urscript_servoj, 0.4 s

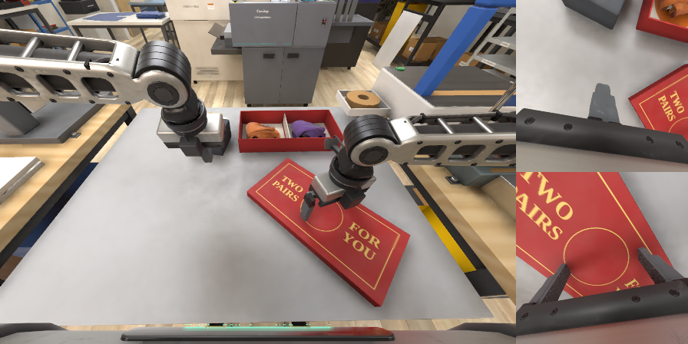R joints 90 51 -103 131 82 -81 61, 320 -167 38, 0 0 -100, 33 -94 0, 109. L joints 105 40 -102 121 84 -80 82, 411 121 123, 26 0 -97, 2 -100 0, 0. Torso joints 367. Base. Head 0 50. Camera 117 0 416, 64 0 -77, 0 -100 0
servoj([1.5772, 0.8947, -1.7937, 2.2793, 1.4296, -1.4067, 1.0621]) # right
rq_move(3) # right
servoj([1.8369, 0.6939, -1.7834, 2.1070, 1.4639, -1.3926, 1.4387]) # left
rq_move(255) # left
set_torso([0.367])
set_base([0.000, 0.000, 0.0000])
set_head([-0.0002, 0.8723])

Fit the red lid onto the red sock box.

servoj([1.6503, 1.1355, -1.7210, 2.3685, 1.6634, -1.5154, 1.1861]) # right
rq_move(134) # right
servoj([1.7799, 0.5991, -1.7753, 2.0312, 1.4133, -1.3157, 1.2600]) # left
set_base([0.000, 0.000, -0.0002])
set_head([0.0010, 0.8700])
